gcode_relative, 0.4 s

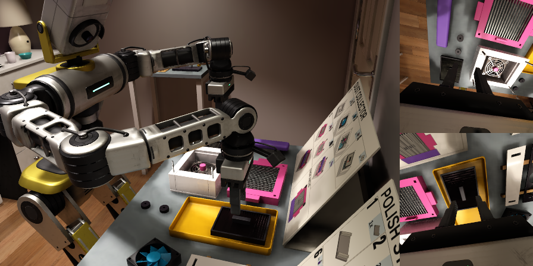R 539 -131 883, 0 0 -100, 5 -100 0, 44. L 404 175 949, 1 0 -100, 1 -100 0, 38. Base. Camera 710 -734 1351, -35 83 -43, 93 36 -6

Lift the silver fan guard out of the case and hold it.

T1 G91 G1 X-31.9 Y-7.4 Z24.5 A0.1 B-0.1 C-0.7 S59.8
T2 G91 G1 X-11.8 Y-68.4 Z-0.9 A-0.1 B0.3 C0.0 S32.0
